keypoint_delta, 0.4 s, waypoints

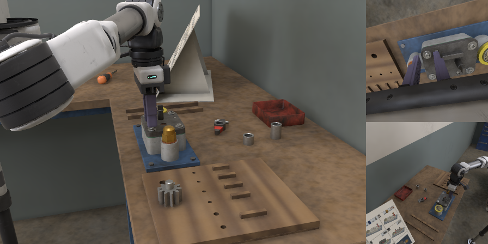R -80 292 785, 0 100 1, -24 -1 97, 26. Base. Camera 383, -1 36 93, 100 3 0

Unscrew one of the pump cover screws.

R499506500501500499501501499 B500500500
